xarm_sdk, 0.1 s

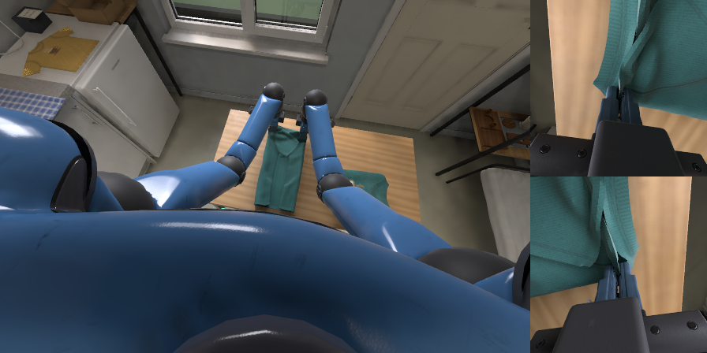R 611 -54 880, 8 1 -100, 100 1 8, 7. L 610 87 880, 8 -1 -100, -100 -1 -8, 7. Base. Camera 85 12 1620, 36 8 -93, 21 -98 0
right.set_servo_cartesian([611.0, -53.8, 879.5, 175.3, -0.3, 90.8])
right.set_gripper_position(67)
left.set_servo_cartesian([610.3, 87.0, 880.1, -175.3, -0.9, -89.3])
left.set_gripper_position(64)
base.move(0.0, 0.0, 0.0)

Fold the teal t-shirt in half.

right.set_servo_cartesian([597.3, -54.7, 892.1, 171.3, -0.6, 90.8])
right.set_gripper_position(73)
left.set_servo_cartesian([596.7, 86.2, 892.7, -171.7, -1.2, -88.9])
left.set_gripper_position(71)
base.move(0.0, 0.1, 0.0)
